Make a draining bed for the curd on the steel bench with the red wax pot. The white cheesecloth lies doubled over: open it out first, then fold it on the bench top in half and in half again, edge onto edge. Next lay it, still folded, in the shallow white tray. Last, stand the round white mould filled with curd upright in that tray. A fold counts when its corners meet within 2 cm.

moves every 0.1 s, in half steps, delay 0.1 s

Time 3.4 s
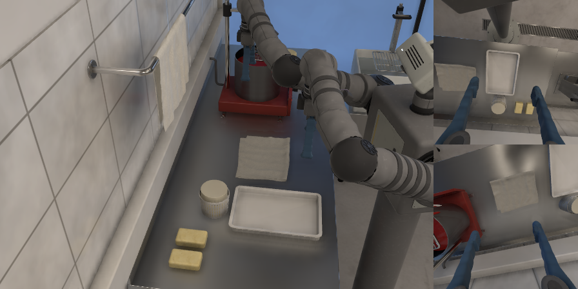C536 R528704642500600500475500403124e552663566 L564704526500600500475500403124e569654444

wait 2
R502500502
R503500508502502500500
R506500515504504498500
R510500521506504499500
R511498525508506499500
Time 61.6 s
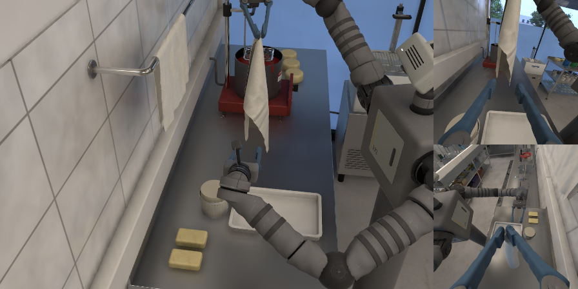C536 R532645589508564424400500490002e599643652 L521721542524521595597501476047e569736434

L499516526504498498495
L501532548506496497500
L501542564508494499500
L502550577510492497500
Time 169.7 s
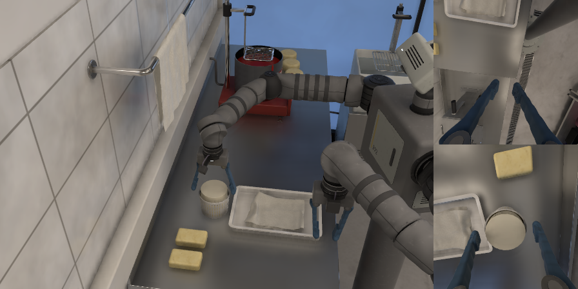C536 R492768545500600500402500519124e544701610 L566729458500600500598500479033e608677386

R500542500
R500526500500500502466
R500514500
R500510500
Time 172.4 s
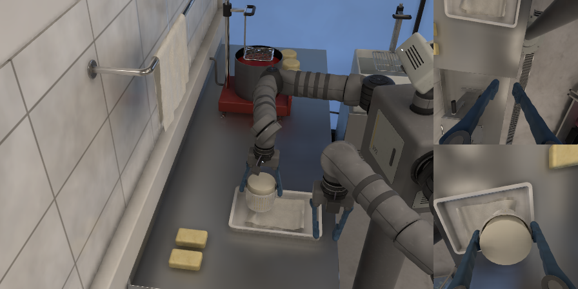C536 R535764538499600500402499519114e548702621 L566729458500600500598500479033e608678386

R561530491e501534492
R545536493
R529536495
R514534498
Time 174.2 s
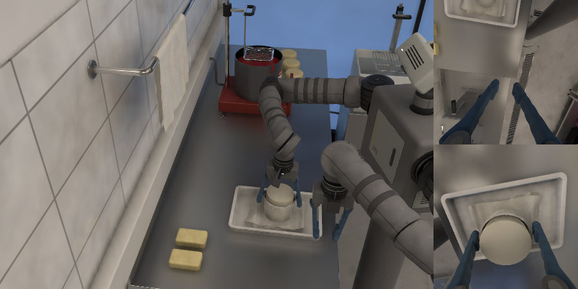C536 R549774536499600500402499519122e548711620 L566729458500600500598500479033e608677386

R500492500
R500482500
R500464500
R500444500
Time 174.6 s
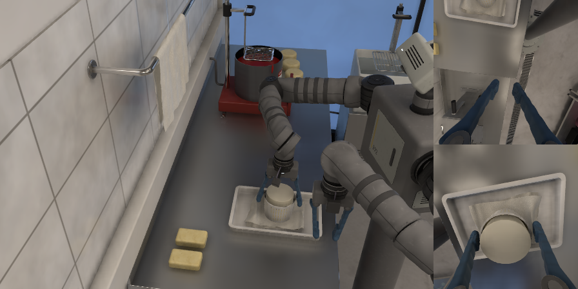C536 R549773536499600500402499519124e548710620 L566729458500600500598500479033e608677386

R500422500
R504404500
R513394508
R525388515
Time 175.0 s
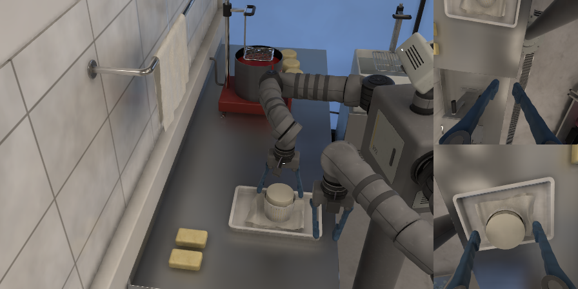C536 R549764536499600500402499519124e547703620 L566729458500600500598500479033e608677386

R540388525
R549392530e510442517
R547412529
R538434522
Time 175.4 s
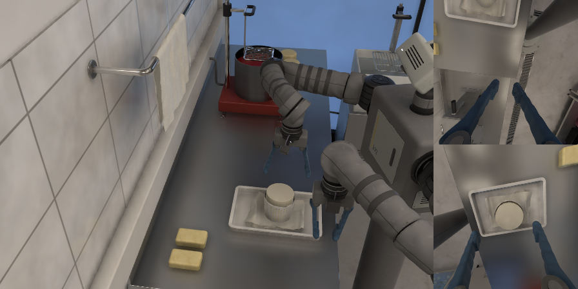C536 R554742540499600500402499519124e548692622 L566729458500600500598500479033e608677386

R523462515
hold
hold
hold
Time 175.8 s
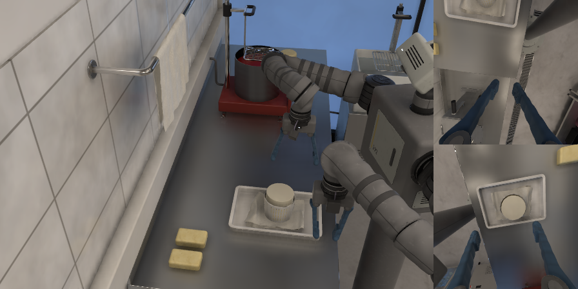C536 R559734543499600500402499519124e550687624 L566729458500600500598500479033e608677386

hold
hold
hold
hold
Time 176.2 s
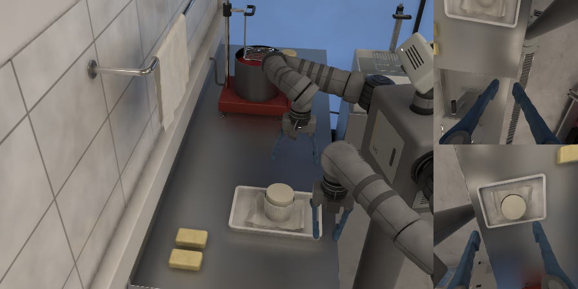C536 R559734543499600500402499519124e550687624 L566729458500600500598500479033e608677386

hold
hold
hold
hold
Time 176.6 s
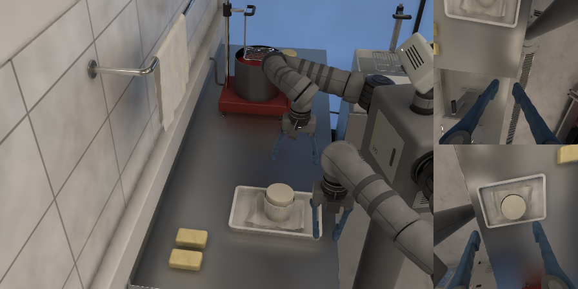C536 R559734543500600500402499519124e550687624 L566729458500600500598500479033e608677386

done
